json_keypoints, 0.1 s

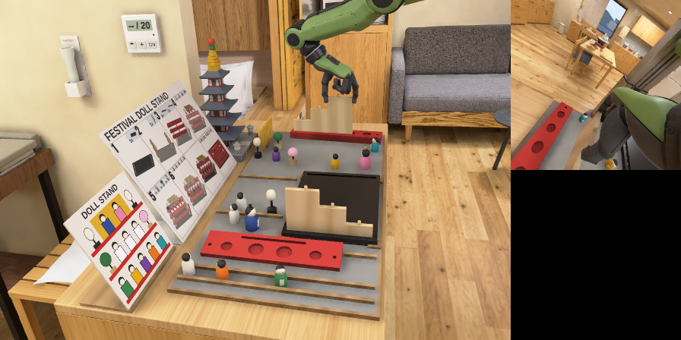R 447 -482 171, -5 -4 -100, -96 28 4, 46, tips 15 6 124, 15 87 126, 6 45 63, -10 43 55. Base. Camera 531 815 592, 13 -89 -45, -99 -11 -7
{"arm": {"points": [453.3, -477.3, 291.0, 478.6, -491.3, 170.1, 415.8, -472.8, 172.5], "thumb": [14.7, 5.7, 124.4], "index": [14.6, 87.3, 125.5], "middle": [6.3, 45.1, 63.1], "ring": [-10.2, 43.3, 55.3]}, "base": [0.0, 0.0, 0.000]}

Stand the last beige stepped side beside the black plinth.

{"arm": {"points": [453.5, -477.7, 294.3, 471.7, -489.6, 173.6, 423.3, -475.3, 175.5], "thumb": [15.9, 21.3, 124.4], "index": [15.7, 71.4, 125.1], "middle": [6.3, 44.4, 63.9], "ring": [-10.2, 42.5, 55.8]}}
